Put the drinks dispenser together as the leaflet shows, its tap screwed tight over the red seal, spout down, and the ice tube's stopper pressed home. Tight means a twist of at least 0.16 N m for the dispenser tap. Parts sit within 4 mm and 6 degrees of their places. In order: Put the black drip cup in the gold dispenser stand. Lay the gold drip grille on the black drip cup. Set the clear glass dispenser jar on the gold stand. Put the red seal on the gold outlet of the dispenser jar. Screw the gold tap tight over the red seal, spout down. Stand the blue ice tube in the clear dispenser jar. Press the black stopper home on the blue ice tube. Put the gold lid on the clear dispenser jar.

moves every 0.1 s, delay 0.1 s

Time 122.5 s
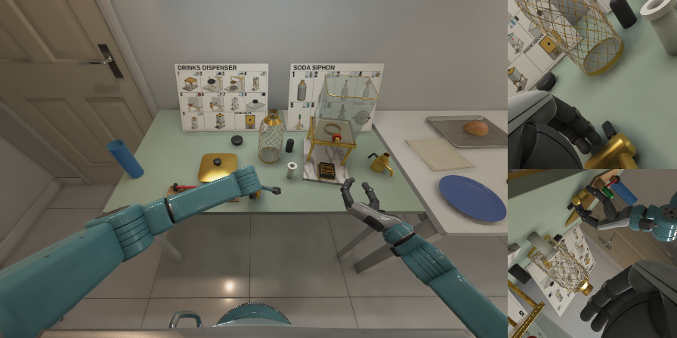C550 R570611331519500598402498519024t515527624i521566625m504566625e603590213 L493646352500600500504500400045t516483625i521423626m504422625e431588290 E500550

hold
hold
Lt500495500i500506500m500505500
hold
Lt500495500i500506500m500505500
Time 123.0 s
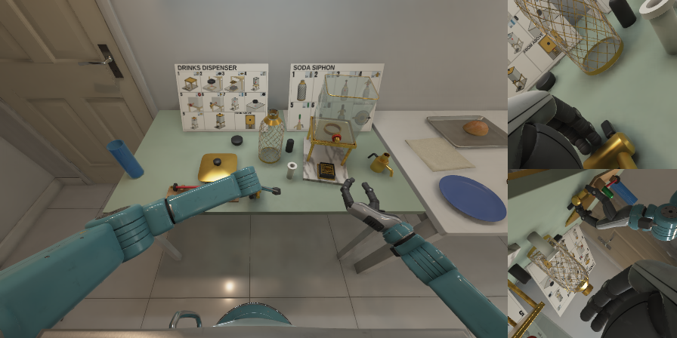C550 R570611331519500598402498519024t515527624i521566625m504566625e603590213 L493646352500600501504501400040t516481625i521426626m504425625e431588290 E500550

Lt499495500i500506500m500505500
Lt499495500i500506500m500505500
Lt500495500i500507500m500505500
Lt500495500i500507500m500505500
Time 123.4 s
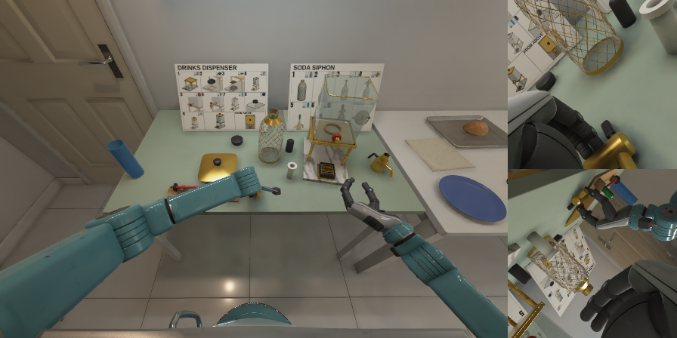C550 R570611331519500598402498519024t515527624i521566625m504566625e603590213 L493646352500600501504501400027t515475625i521433626m504431625e431588290 E500550

Lt500494500i500507500m500505500
Lt500499499i500501499m500505499
Lm500506500
L500499500t501487497i500510497m500503499
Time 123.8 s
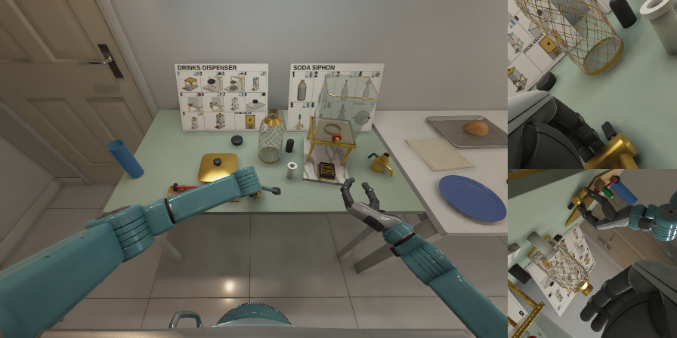C550 R570611331519500598402498519024t515527624i521566625m504566625e603590213 L493646352500600501505501400023t515474625i521436626m504437625e431588290 E500550

L500496500t502477494i499517496m500504498
L500492500t503469489i499520493m500507496
L500487500i499520492e496494505
L501481500t503472490i499521492
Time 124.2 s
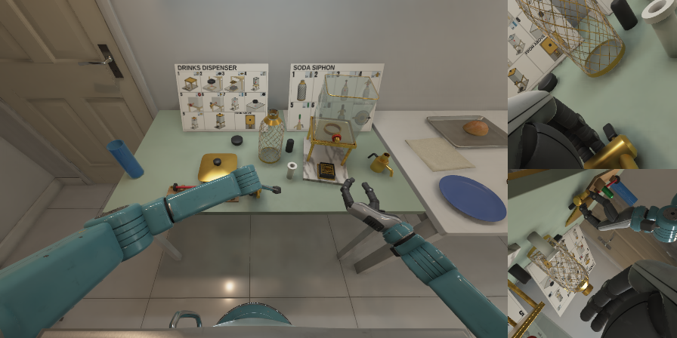C550 R570611331519500598402498519024t515527624i521566625m504566625e603590213 L493644352500600500504500400019t515472624i521438626m504437625e431588290 E500550

L501476500
L500476500
L500481500
L500488499
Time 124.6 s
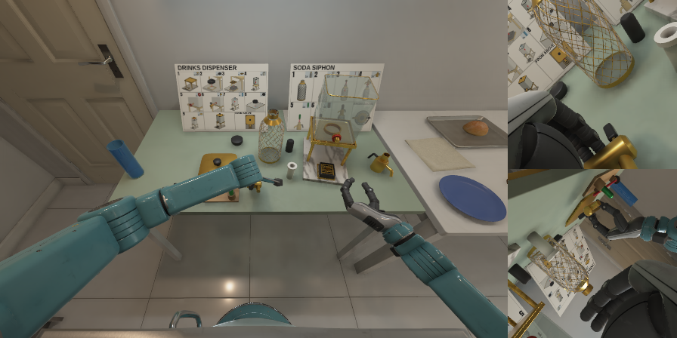C550 R570611331519500598402498519024t515527624i521566625m504566625e603590213 L493634352500600501505501400019t514472625i521438626m504437625e429585292 E500550

hold
hold
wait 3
L500500501
hold
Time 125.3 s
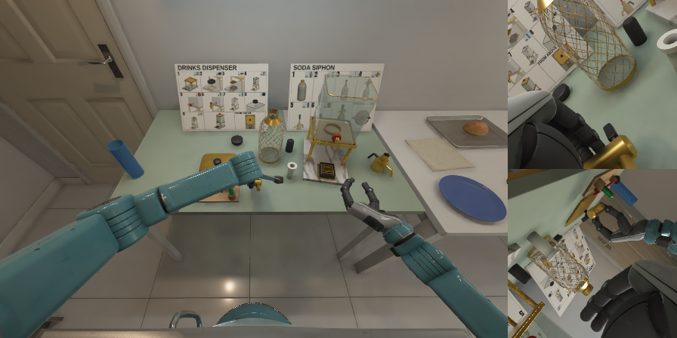C550 R570611331519500598402498519024t515527624i521566625m504566625e603590213 L493632352500600501504501400019t514472625i521438626m504437625e429585293 E500550

hold
hold
R491496498499497506500t500499500i500501500m500501500 L502492499503506498500
R480492497498493512500t500498500i500502500m500503500 L504485499506512495500
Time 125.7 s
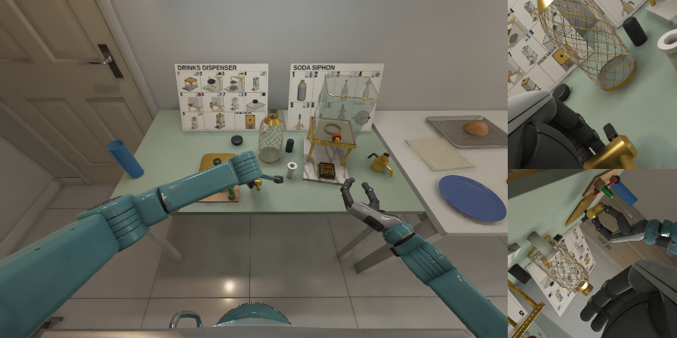C550 R570611331519501598402497519024t515527624i521566625m504566625e603590213 L493632352500600501503501400019t514472625i521438626m504437625e429584293 E500550

R470488496498490517500t500497500i500503500 L505479498508516493500
R464486495498488521500m500502500 L506475498510519492500e471494498
R462485494497488523500t500497500i500503500m500503500 L507472497512522491500e469492498
R461484494497487523500 L507472496512522491500
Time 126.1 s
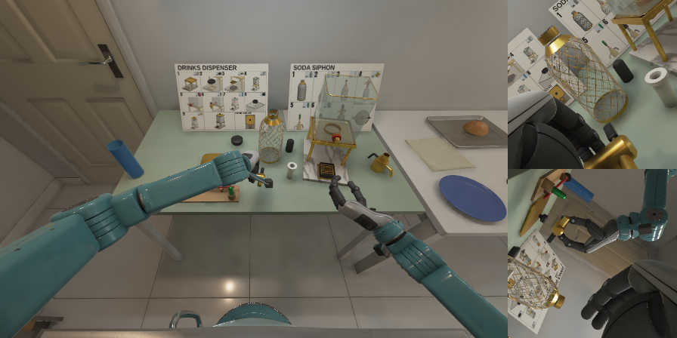C550 R556605329503507600404471505030t515524624i521569626m504569625e604590215 L496622352512598513479515403019t514472625i521438626m504437625e419583292 E500550

R460485495497487523500t500497500i500503500m500503500 L507472496511522491500
R461486495497487523500 L507472497511522491500
R462486495497487523500t500496500i500503500m500503500 L507473498511522491500t505472490
R462485495497487523500t501498500 L508474499511522491500
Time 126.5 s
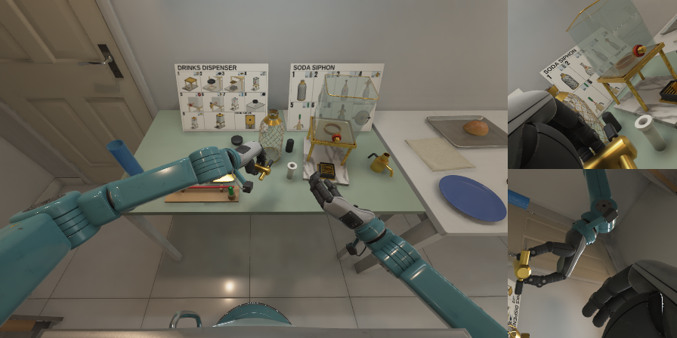C550 R538599327481508598421440490036t515521624i521573626m504572625e602594221 L500610351531593522452535419019t514472625i521438626m504437625e408579291 E500550

R463485497497487522500t501496500i500503500m501504500 L508474499511522490500
R464486499498488521500t500498500m501502500 L508474499511522490500
R468489507498491517500t500497500i500502500m500502500 L507473499511522491500
R473492514498493512500 L506473499510521491500
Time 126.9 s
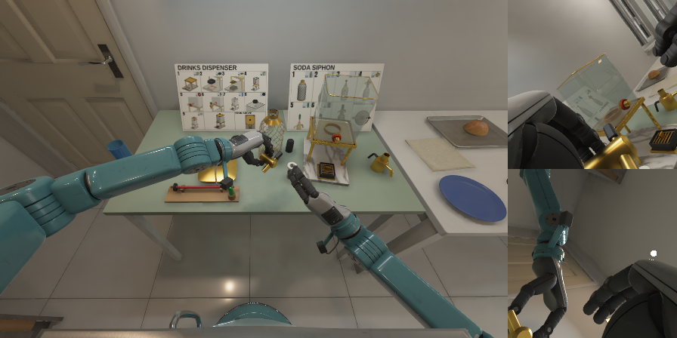C550 R522593326463502593447418480043t515518624i521576626m504576625e595600228 L504598350551583523436554446019t515472625i521438626m504437625e400571293 E500550

R482496516499496506500i500501500m500501500 L504477500508516492500
R491499513 L502484502506511495500
R496500507 L501492500503507498500
hold
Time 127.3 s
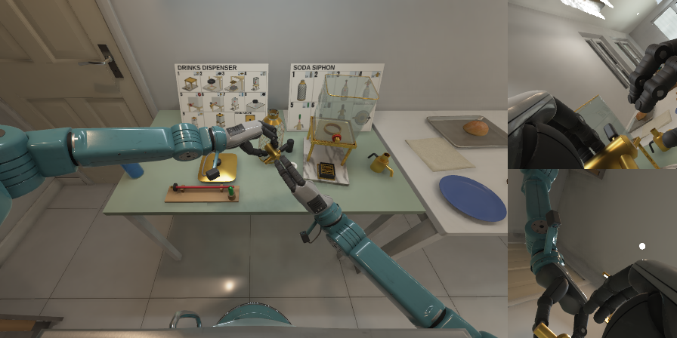C550 R515591332458500591455413479045t515517624i521577626m504577625e588604236 L507589350563575520432566467019t515472625i521438626m504437625e399550301 E500550

hold
hold
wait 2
R501501500
R502501500
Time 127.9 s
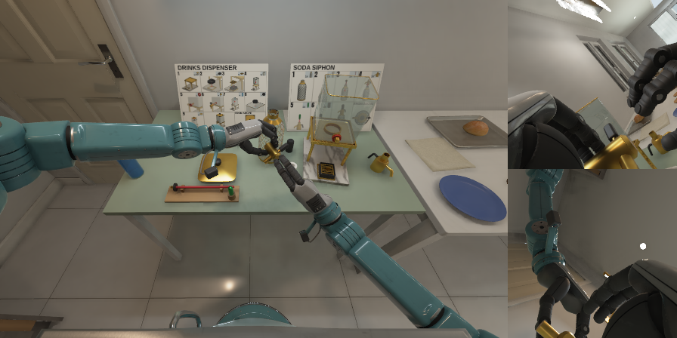C550 R515591333458500591454413479045t515517624i521577626m504577625e588604237 L506589350563575519432566468019t515472625i521438626m504437625e400546302 E500550

hold
hold
hold
R497500505
R494500510501500500500
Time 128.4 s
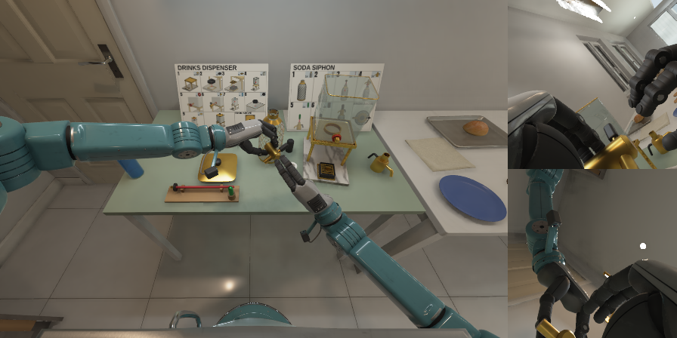C550 R515591333458500591454413479045t515517624i521577626m504577625e588604237 L506589350563575519432566468019t515472625i521438626m504437625e400546302 E500550

R492500513
R491500514
R492500514
R494500512
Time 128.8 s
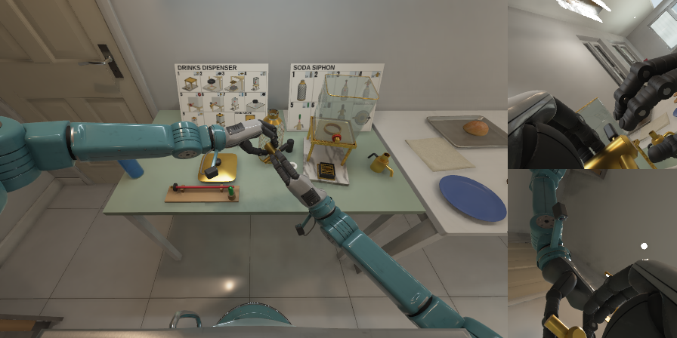C550 R512591338458499591454414478045t515517624i521577626m504577625e585605242 L507589350563575519432566468019t515472625i521438626m504437625e400546302 E500550

R495500509
R497500506
R498500503
hold
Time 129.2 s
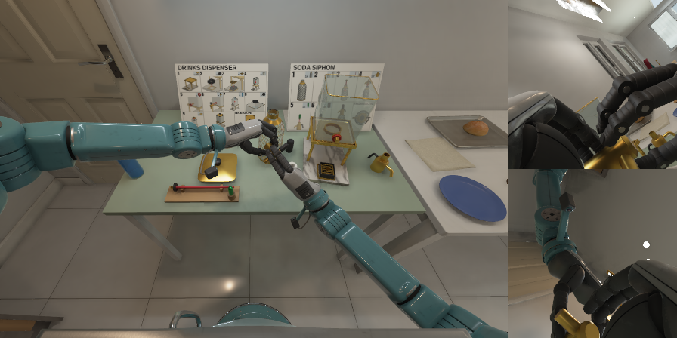C550 R510591342458499591454414478045t515517624i521577626m504577625e583605246 L506589350563575519432566468019t515472625i521438626m504437625e400546302 E500550

R500500500
R501499500500500501500t500503500i500497500m500497500
Rt500505500i500495500m500495500
R500500500t500505500i500494500m500495500
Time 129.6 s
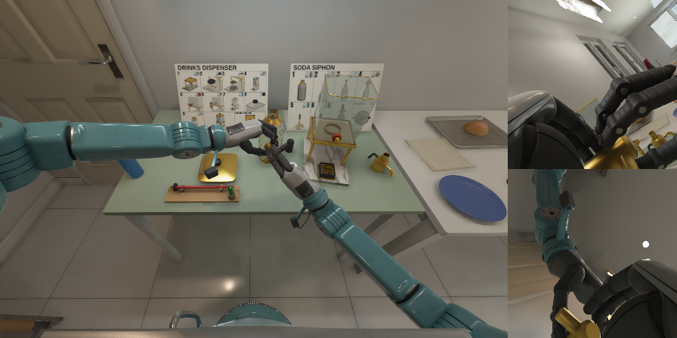C550 R510591342458499591455413478042t515518624i521575626m504575625e582605246 L506589350563575519432566468019t515472625i521438626m504437625e400546302 E500550

Rt500504500i500494500m500495500
Rt500504500i500494500m500495500
Rt500504500i500494500m500495500
Rt500504500i500494500m500495500
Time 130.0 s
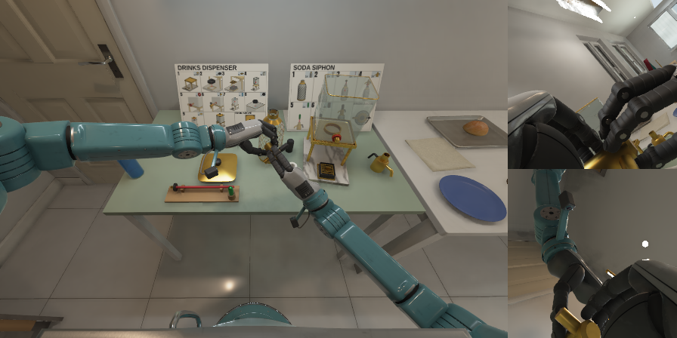C550 R510591342458499591455413478030t515523624i521568626m504569625e582606246 L506589350563575519432566468019t515472625i521438626m504437625e400546302 E500550

Rt500504500i500494500m500495500
Rt500504500i500494500m500495500
Rt500504500m500495500
Rt500499500i500499499m500497500
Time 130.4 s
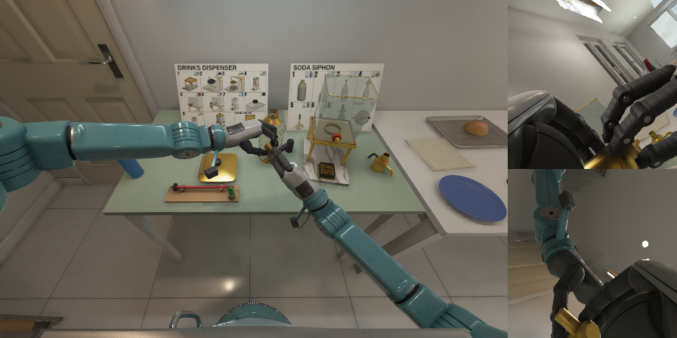C550 R510591342458499591455413478021t515527625i521562626m504563626e582606246 L506589350563575519432566468019t515472625i521438626m504437625e400546302 E500550

Rt501512497i499491497m500497498
Rt502524492i499484494m500494496
Rt502525492i499484494m500494497
Rt502522493
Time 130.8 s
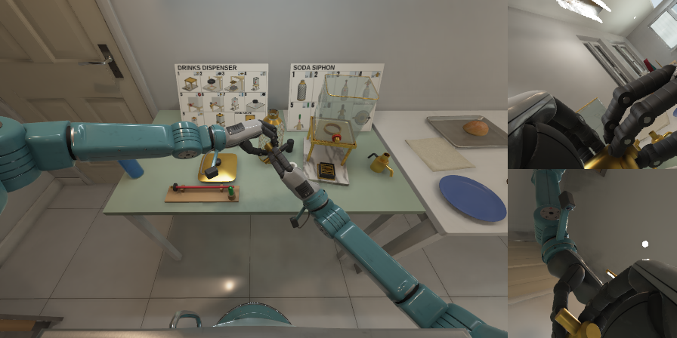C550 R510591342458499591455413478018t516528624i521560625m504562625e582606246 L507589350563575519432566468019t515472625i521438626m504437625e400546302 E500550

Rm500493497 L500500500t502479493i499516494m500505498
Rt502523492i499484494 Lt501493498i500505498m500502499
Lt500501500i500499500m500499500
Ri499483493 Lt500501500i500499500m500499500
Rt502524491 Lt500501500i500499500m500498500
Rt502525491m501492497 Lt500502500i500498500m500498500
Ri499482493 Lt500505500i500493500m500494500
Rt502526491 Lt500509500i500488499m500489500
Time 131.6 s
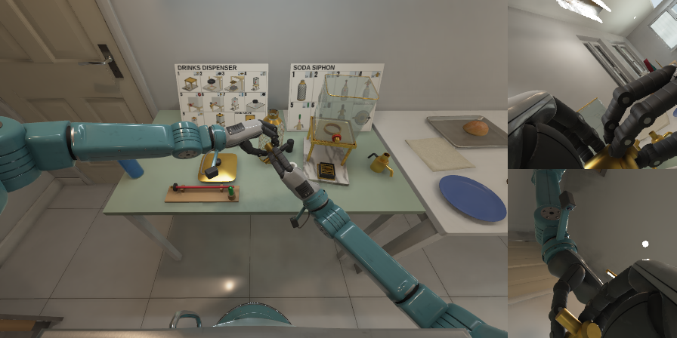C550 R510591342458499591455413478017t515529624i521560625m504562625e582606246 L507589350563575519432566468024t515475625i521435626m504435625e400546302 E500550

Rt503527490 Lt500508500i500489499m500490500
Ri499481493
Rt503528489i499481492m500491496
Lm500499500
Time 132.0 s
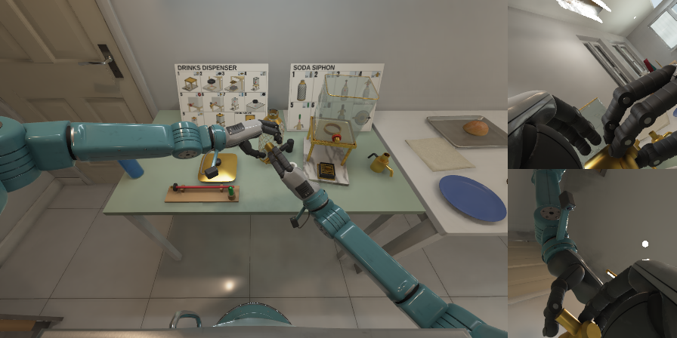C550 R510591342458499591455413478017t515529624i521560625m504562625e582606246 L507589350563575519432566468044t515483625i521423625m504424625e400546302 E500550

Rt503529489i498480492
Rm501490496
hold
hold
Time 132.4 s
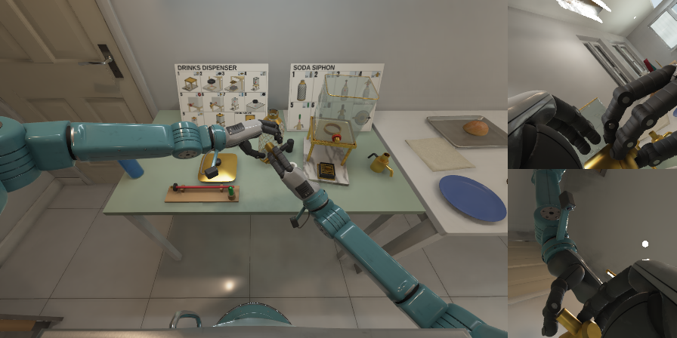C550 R510591342458499591455413478016t515529624i523559625m503562625e582606246 L507589350563575519432566468046t515484625i521422625m504423625e400546302 E500550

L497496499
L493492498
L487485496
R501501500500500499500 L482480494
